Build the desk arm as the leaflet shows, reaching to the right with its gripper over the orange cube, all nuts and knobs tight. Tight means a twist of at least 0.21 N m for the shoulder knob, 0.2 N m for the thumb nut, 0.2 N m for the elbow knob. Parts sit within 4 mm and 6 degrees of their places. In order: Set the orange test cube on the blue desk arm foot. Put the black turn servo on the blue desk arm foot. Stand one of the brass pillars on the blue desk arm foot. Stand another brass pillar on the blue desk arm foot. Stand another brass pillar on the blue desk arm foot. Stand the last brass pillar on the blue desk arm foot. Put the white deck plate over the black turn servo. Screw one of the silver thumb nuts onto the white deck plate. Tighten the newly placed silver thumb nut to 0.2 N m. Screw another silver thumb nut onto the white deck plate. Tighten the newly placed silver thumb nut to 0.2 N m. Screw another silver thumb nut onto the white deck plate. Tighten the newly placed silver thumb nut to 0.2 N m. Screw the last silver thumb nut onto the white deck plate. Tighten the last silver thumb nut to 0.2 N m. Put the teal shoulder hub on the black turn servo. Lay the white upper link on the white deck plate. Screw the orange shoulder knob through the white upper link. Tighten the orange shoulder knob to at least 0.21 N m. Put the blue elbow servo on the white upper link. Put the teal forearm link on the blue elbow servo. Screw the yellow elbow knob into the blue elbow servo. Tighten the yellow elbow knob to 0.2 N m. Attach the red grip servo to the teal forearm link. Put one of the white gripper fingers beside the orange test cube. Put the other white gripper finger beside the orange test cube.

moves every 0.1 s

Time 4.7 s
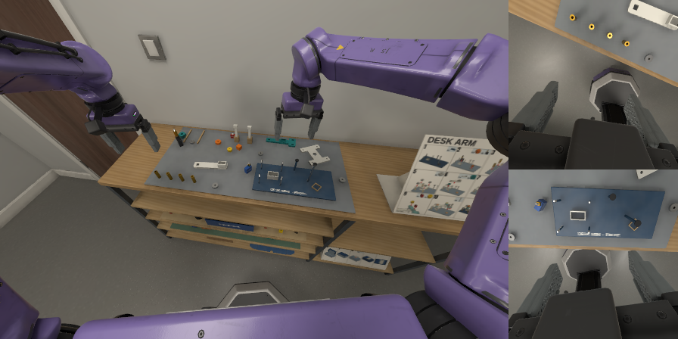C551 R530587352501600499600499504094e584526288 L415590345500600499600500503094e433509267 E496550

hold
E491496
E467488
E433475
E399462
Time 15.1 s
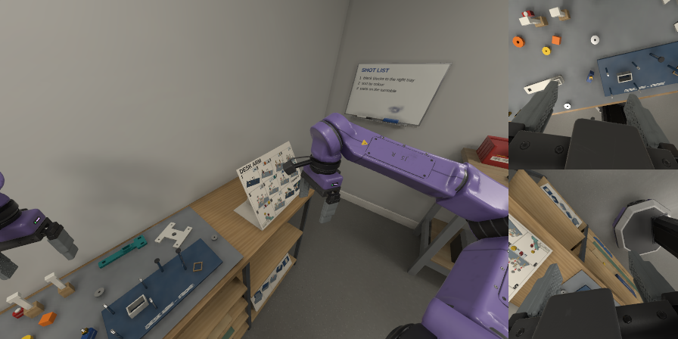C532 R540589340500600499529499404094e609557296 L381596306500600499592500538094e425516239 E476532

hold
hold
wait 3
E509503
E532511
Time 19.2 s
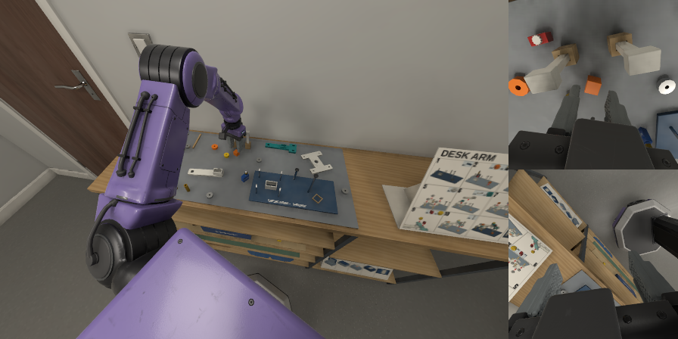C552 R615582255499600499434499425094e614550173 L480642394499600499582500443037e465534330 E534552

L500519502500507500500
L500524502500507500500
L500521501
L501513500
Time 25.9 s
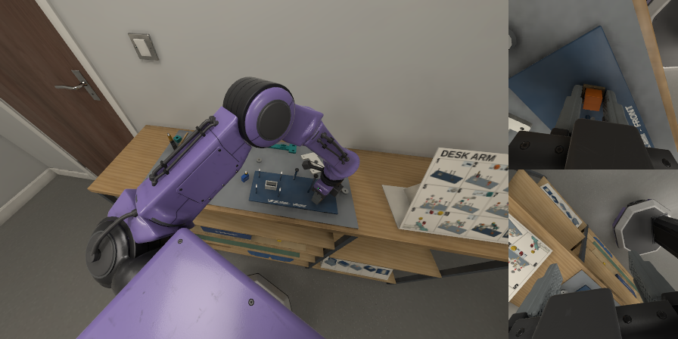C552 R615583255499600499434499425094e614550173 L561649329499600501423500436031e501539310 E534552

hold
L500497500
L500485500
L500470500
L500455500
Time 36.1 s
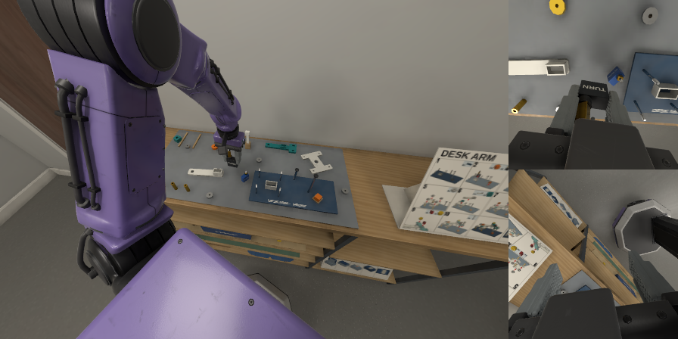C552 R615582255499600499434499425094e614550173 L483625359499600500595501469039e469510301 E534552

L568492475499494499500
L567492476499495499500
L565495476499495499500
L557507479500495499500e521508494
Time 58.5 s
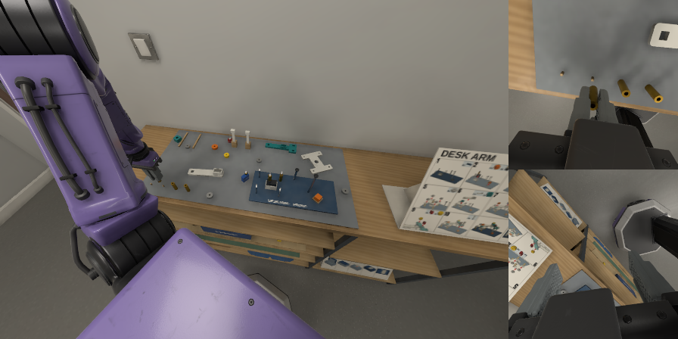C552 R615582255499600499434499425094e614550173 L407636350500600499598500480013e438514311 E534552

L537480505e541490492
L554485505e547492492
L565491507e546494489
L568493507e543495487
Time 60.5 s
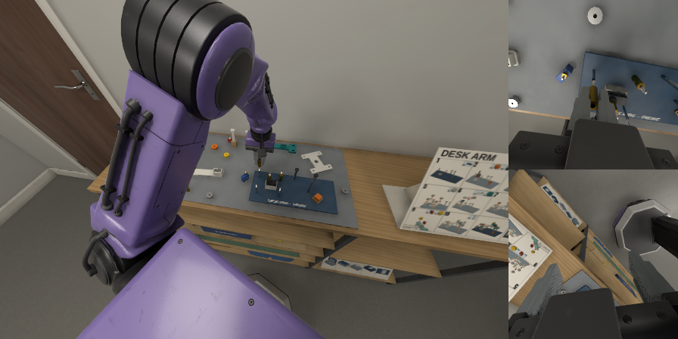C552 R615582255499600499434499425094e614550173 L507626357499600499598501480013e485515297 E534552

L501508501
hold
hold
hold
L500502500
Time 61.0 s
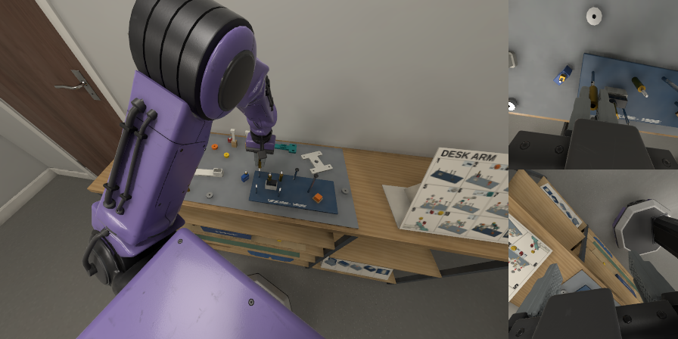C552 R615582255499600499434499425094e614550173 L507628358500600499598500480013e486516298 E534552

L499504500
L499507500
L499508500
L499507500
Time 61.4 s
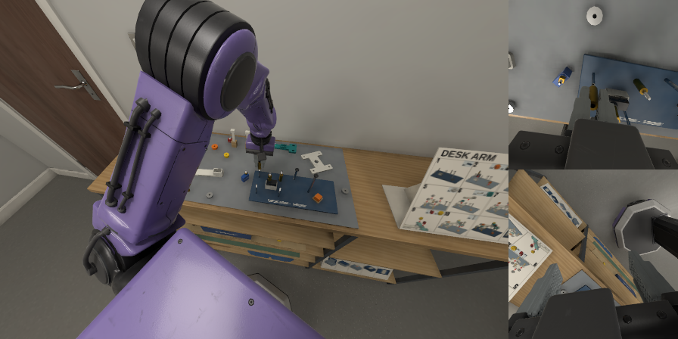C552 R615582255499600499434499425094e614550173 L507630358500600499598500480013e486517299 E534552

hold
hold
hold
L500503500
L501506500
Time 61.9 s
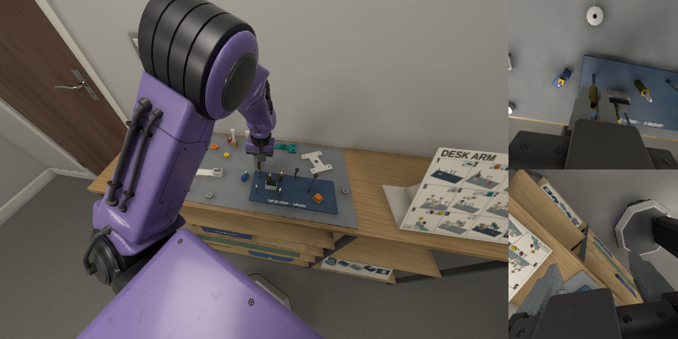C552 R615582255499600499434499425094e614550173 L507631358500600499598500480013e486517300 E534552

L500508500
L499506500
L499504500
L501503499
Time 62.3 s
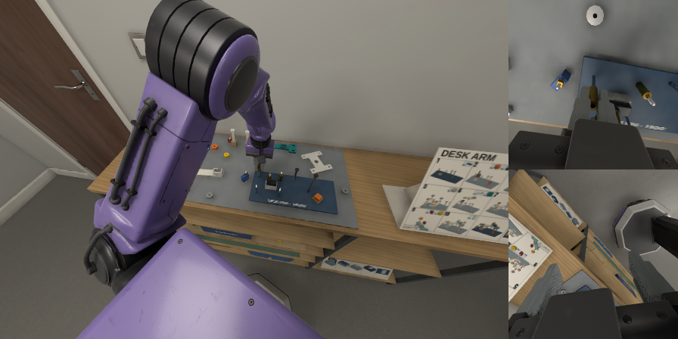C552 R615582255499600499434499425094e614550173 L507633358500600499598500480013e487518301 E534552

L502502499
L503503499
hold
hold
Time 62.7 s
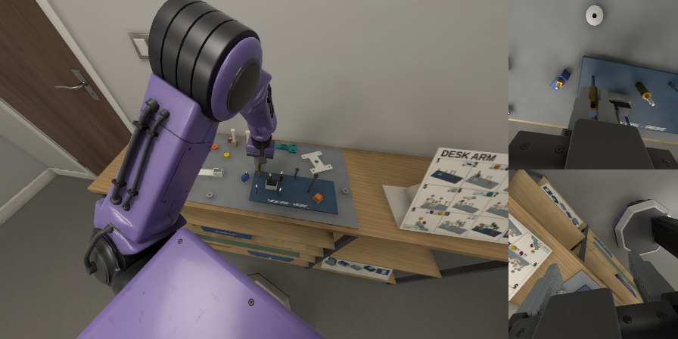C552 R615582255499600499434499425094e614550174 L507633358499600500598501480013e488519301 E534552

L501505500
L499507500
L499508500
hold
hold
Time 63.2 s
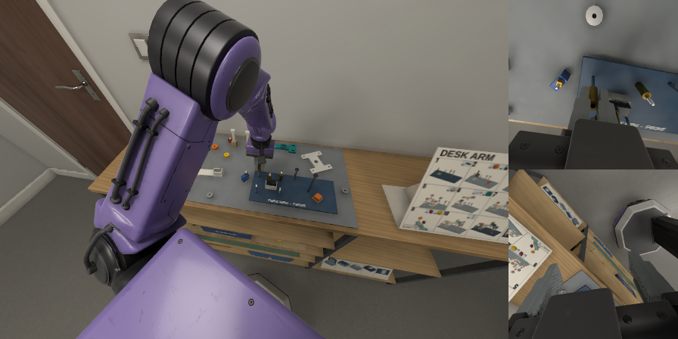C552 R615582255499600500434499425094e614550174 L507634358500600500598500480013e487519302 E534552

hold
hold
hold
hold
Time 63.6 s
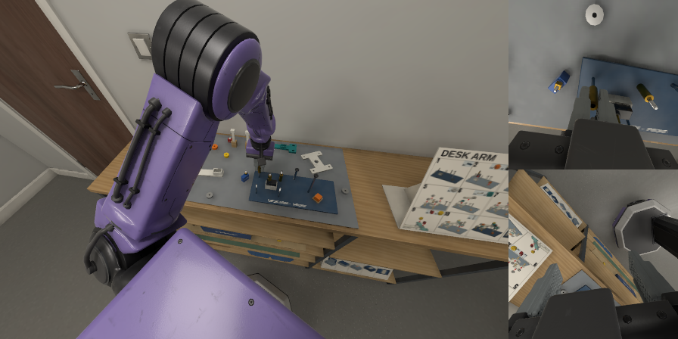C552 R615582255499600499434499425094e614550173 L507635358500600499598500480013e487519302 E534552

L500499499
hold
hold
hold
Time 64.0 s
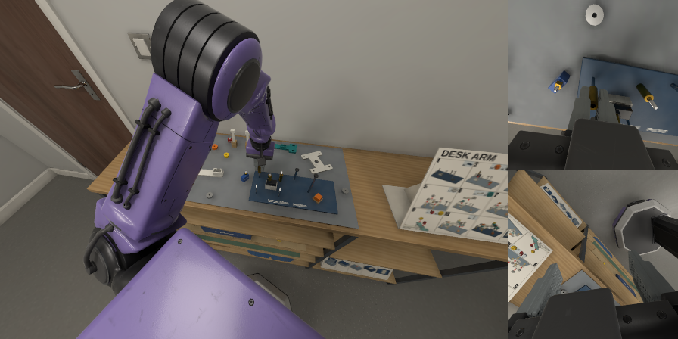C552 R615582255499600499434499425094e614550173 L507635358500600499598500480013e487519302 E534552

L500509499
L500519499
L500525499
L500523499
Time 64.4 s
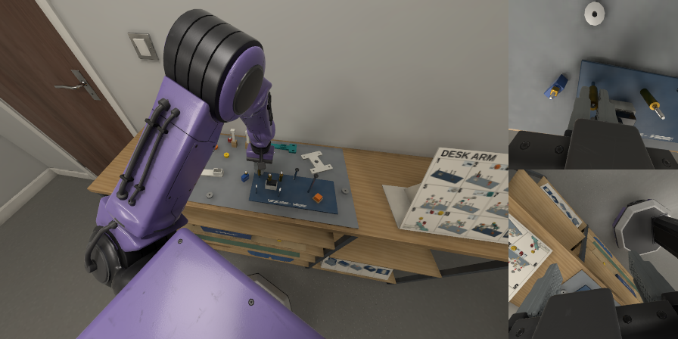C552 R615582255499600499434499425094e614550173 L507640358500600499598500480013e489521304 E534552

L500518499
L500513499
L500508499
L500504499500500500514
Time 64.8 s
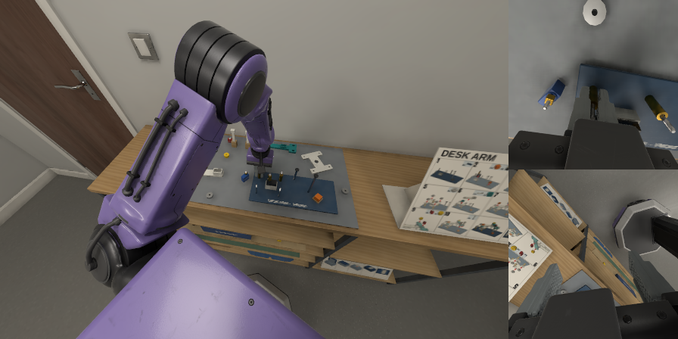C552 R615582255499600499434499425094e614550173 L507645358500600499598500480014e490524307 E534552

L500501499500500500512
hold
hold
L500498500
L500487500
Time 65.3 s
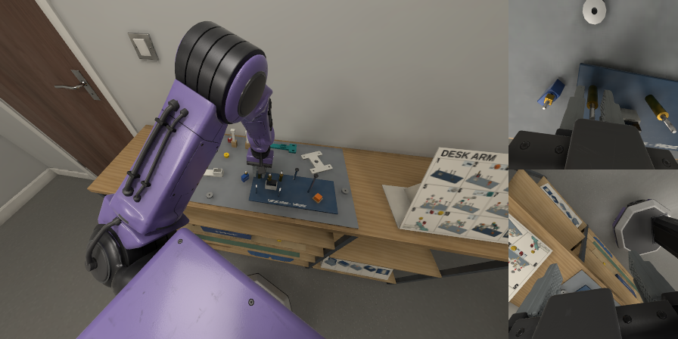C552 R615582255499600499434499425094e614550173 L507645357500600499598500480025e490524307 E534552

L499474500
L495463500
L487461498500500500505
L470468496
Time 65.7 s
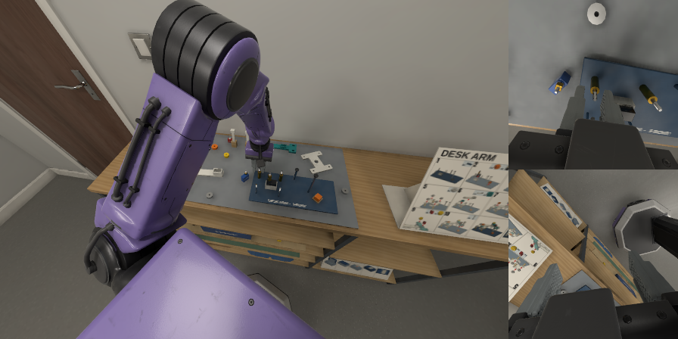C552 R615582255499600499434499425094e614550173 L506637357500600500598500480025e486518302 E534552

L452478493
L438490491e471482493
L431497490
L429502489
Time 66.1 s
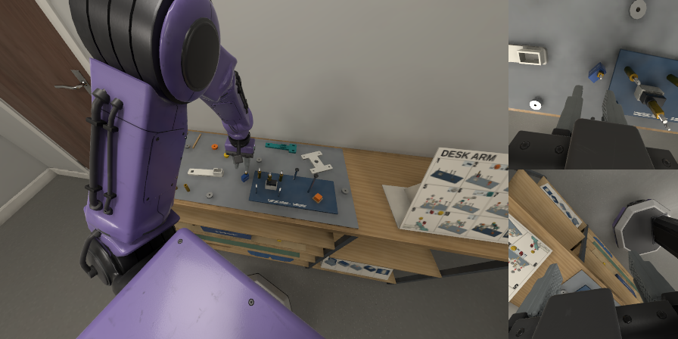C552 R615582255499600499434499425094e614550173 L490629355500600500598500480030e476512299 E534552

L429503489
L429504489
L429504490
L428505490
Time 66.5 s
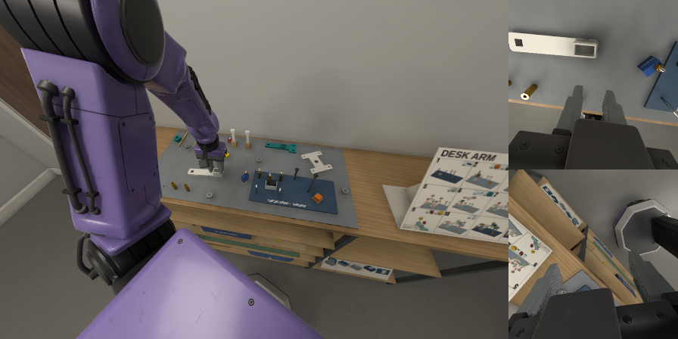C552 R615582255499600499434499425094e614550173 L462630352501600499598499480030e463508300 E534552

L428505490
L427505490
L428505490
L431505491e475504508
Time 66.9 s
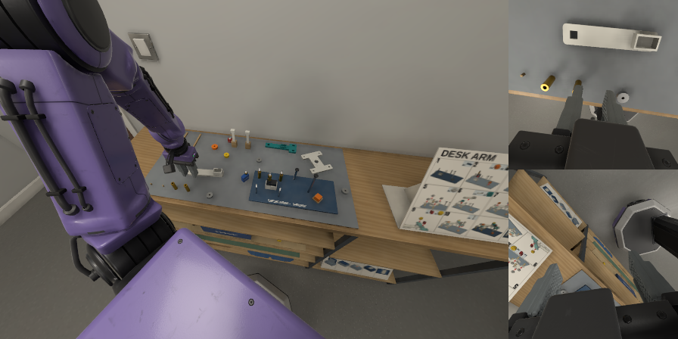C552 R615582255499600499434499425094e614550173 L437632349501600499598499480030e449508302 E534552

L438507492e485506512
L456511494e492508515
L474515497
L489512499
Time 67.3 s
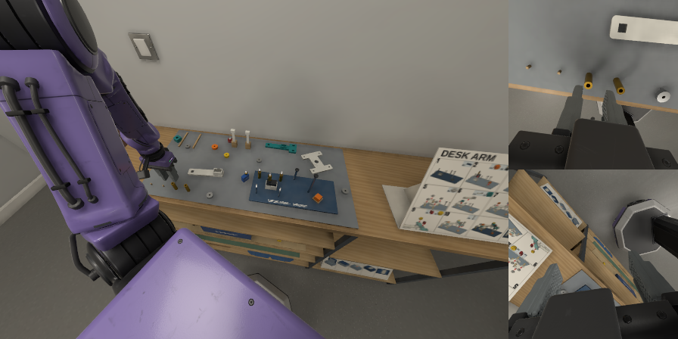C552 R615582255499600499434499425094e614550173 L421635347501600499598499480030e443510306 E534552

L495507500
hold
hold
hold
hold
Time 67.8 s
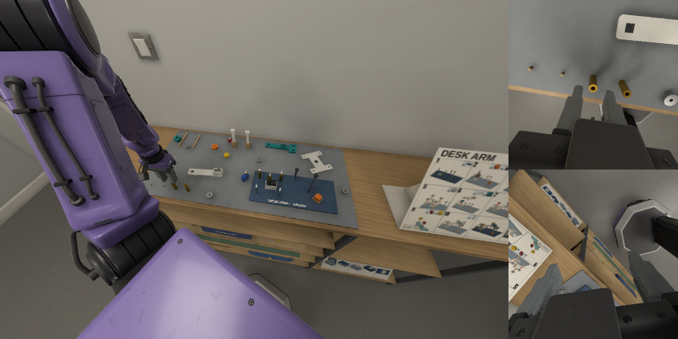C552 R615582255499600499434499425094e614550173 L419637347500600499598500480030e442511308 E534552

hold
hold
L501501501
hold
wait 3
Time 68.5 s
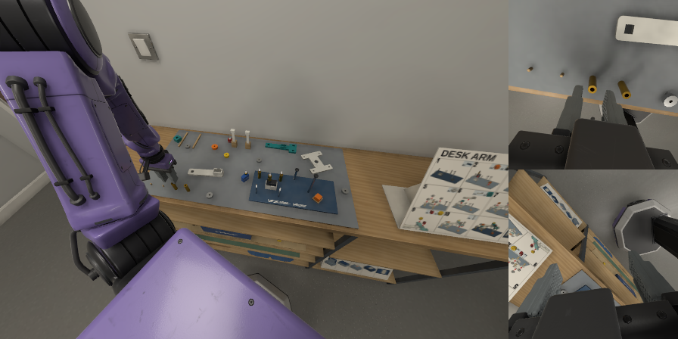C552 R615582255499600499434499425094e614550173 L420638347500600499598500480030e442511308 E534552

L499507500
L498515499
L498521499
L499522499
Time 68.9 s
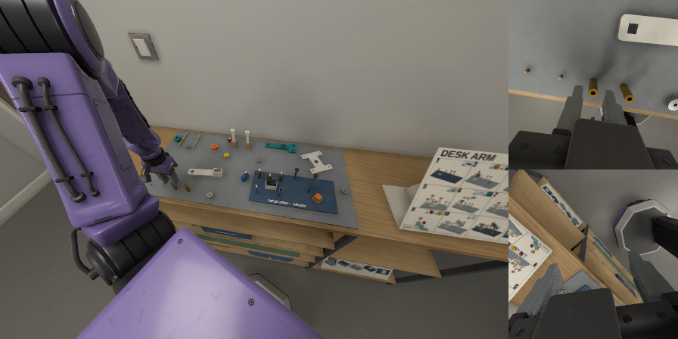C552 R615582255499600499434499425094e614550173 L419642347500600499598500480030e440513311 E534552

L500519500
L500516500
L500510500
hold
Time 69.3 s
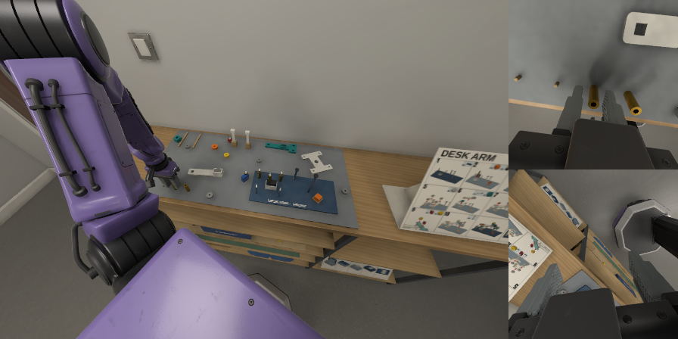C552 R615582255499600499434499425094e614550173 L419647347500600499598500480030e438517315 E534552

hold
hold
L500499500500500500470
hold
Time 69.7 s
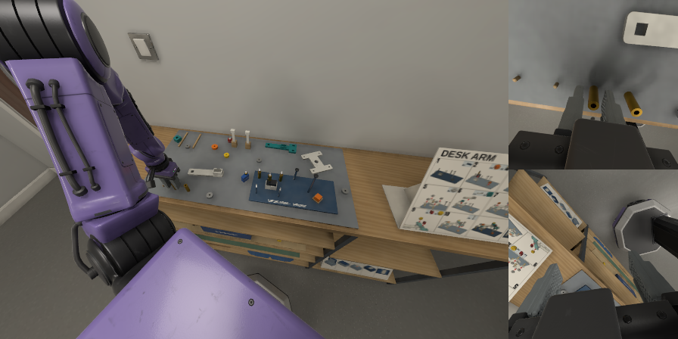C552 R615582255499600499434499425094e614550173 L419648347500600499598500480027e438517315 E534552

hold
hold
L500498500
L500488500
L500476500
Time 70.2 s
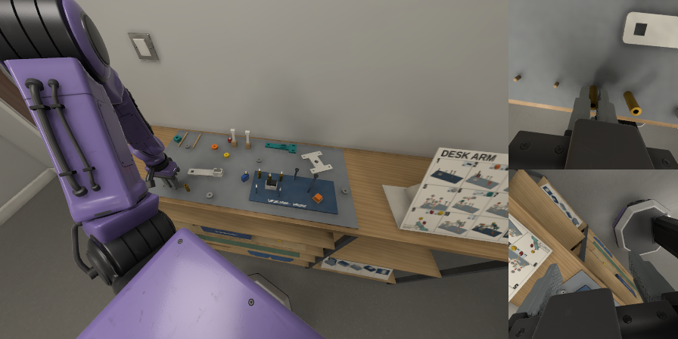C552 R615582255499600499434499425094e614550173 L419647347500600499598500480013e438516314 E534552

L500470500
L500473499
L500483500
L500492500
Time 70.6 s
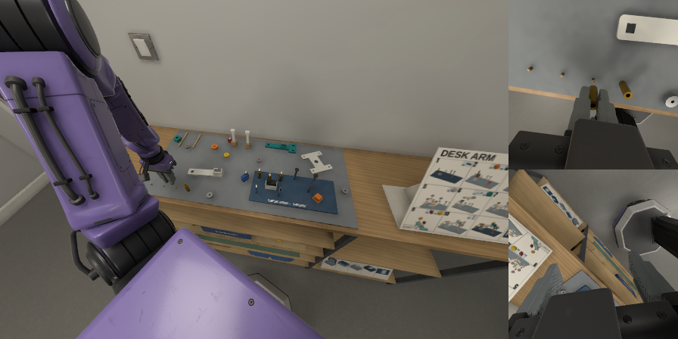C552 R615582255499600499434499425094e614550174 L419638347500600500598500480013e442511308 E534552

hold
hold
hold
L509490499
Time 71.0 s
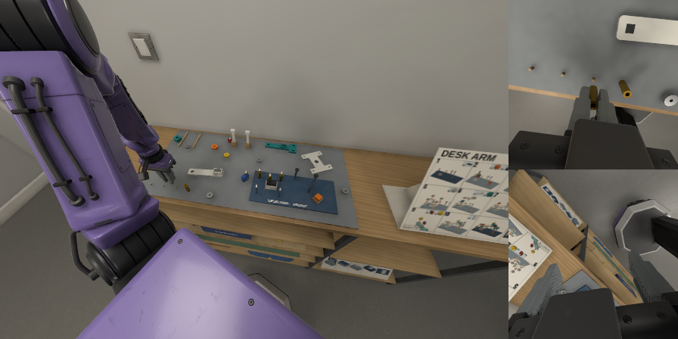C552 R615582255499600499434499425094e614550173 L419637347500600499598500480013e442511307 E534552

L521481498e526491486
L541479496e542489482
L558485494e548491481
L568491492
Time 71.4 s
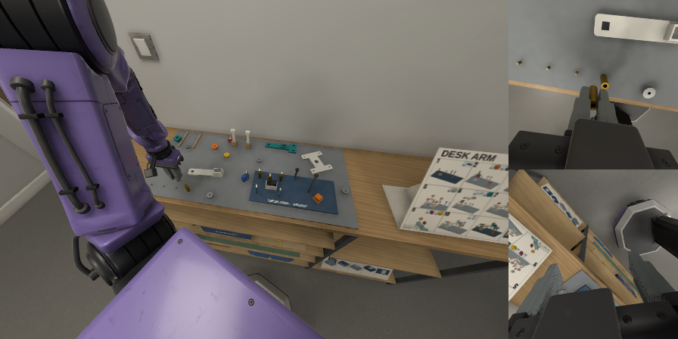C552 R615582255499600499434499425094e614550173 L431631346499600500598501480013e454508302 E534552

L571493493
L571493492
L571492492
L571491492
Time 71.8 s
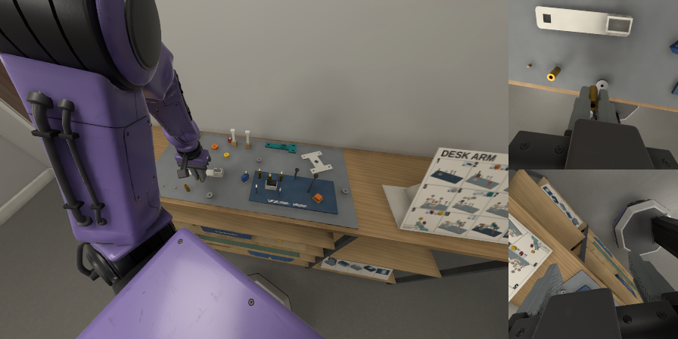C552 R615582255499600499434499425094e614550173 L455629343499600500598501480013e468507293 E534552

L571491492
L572492493
L572493493e515502482
L572493492e504500490
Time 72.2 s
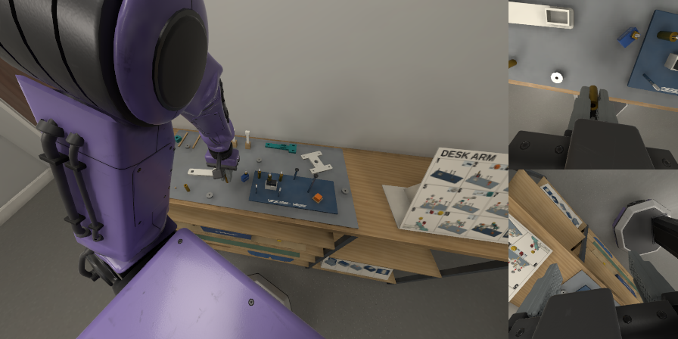C552 R615582255499600499434499425094e614550173 L476626340498600500598501480013e478508283 E534552

L572492492e497498497
L571491492e497499503
L571491493e499501508
L570491493e501503513
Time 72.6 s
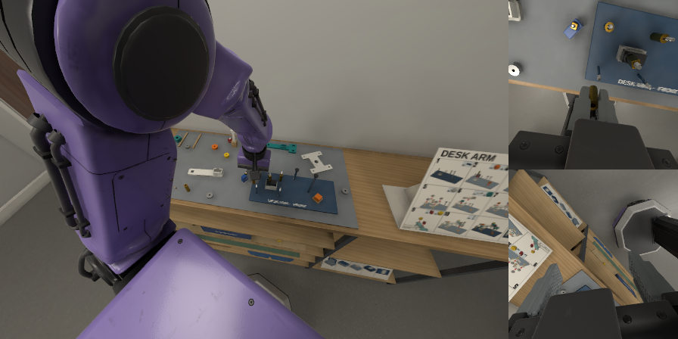C552 R615582255499600499434499425094e614550173 L501624337499600499598501480013e479508283 E534552

L567493494e503506518
L553501496e505508521
L536511498e506509522
L519515499e504508520
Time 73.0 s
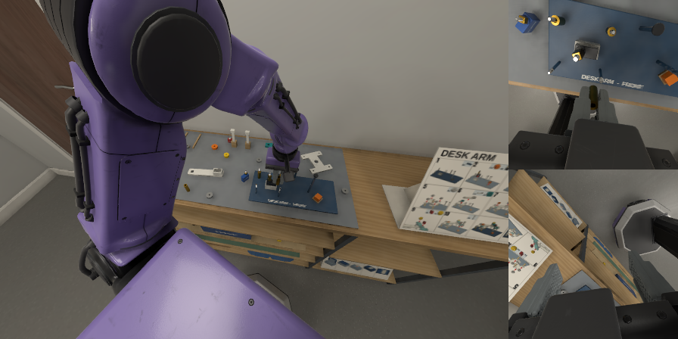C552 R615582255499600499434499425094e614550173 L521623334499600499598501480013e481510289 E534552

L508514500e502506516
L502509500
L500504500
hold
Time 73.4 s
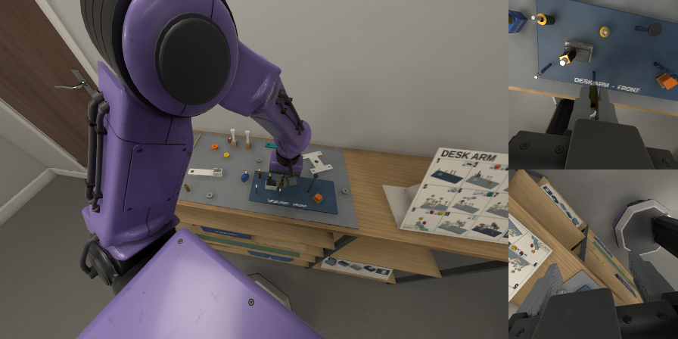C552 R615582255499600499434499425094e614550173 L525627334500600499598500480013e482512293 E534552

hold
L500502500
L501505500
L500509499
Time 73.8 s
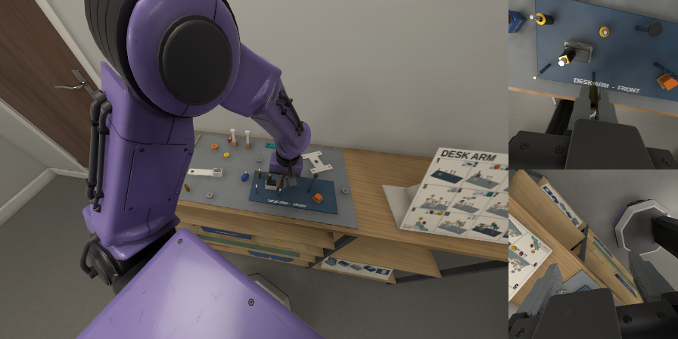C552 R615582255499600499434499425094e614550173 L525628334500600499598500480013e482512293 E534552

L500510500
hold
L500503500
hold
hold
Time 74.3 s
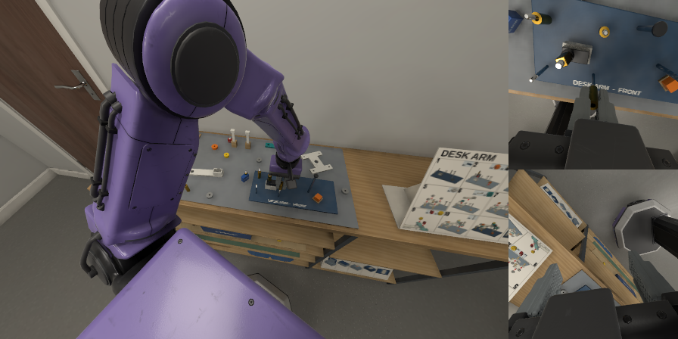C552 R615582255499600499434499425094e614550173 L525631334500600499598500480013e483513294 E534552

hold
L500503500
L500506500
L499508500
L498506500
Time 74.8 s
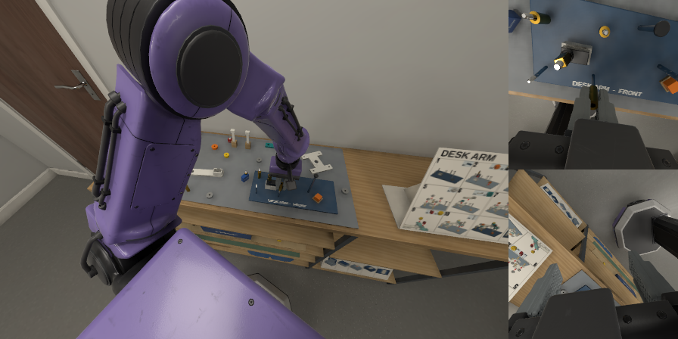C552 R615582255499600499434499425094e614550173 L525632334500600499598500480013e484514295 E534552

L499504500
L501503500
L502502499
L503502499
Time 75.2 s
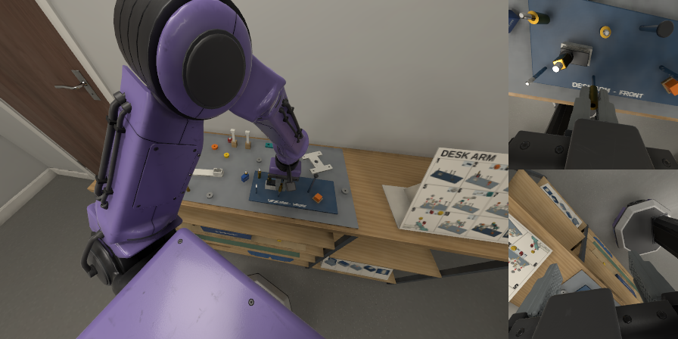C552 R615582255499600499434499425094e614550173 L525633334500600499598500480013e485514295 E534552

hold
L502502499
L500503500
L499505500
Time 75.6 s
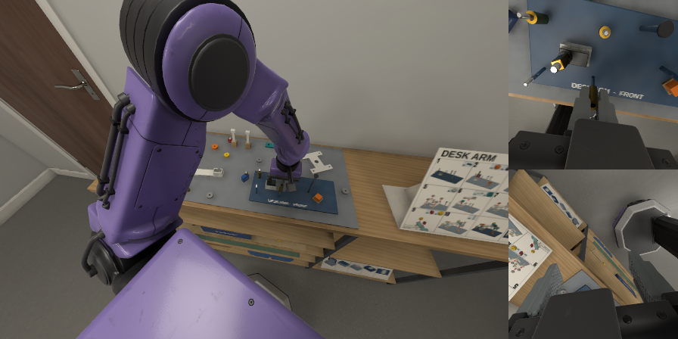C552 R615582255499600499434499425094e614550173 L525634334499600500598501480013e486515295 E534552

hold
hold
hold
hold
L500510500
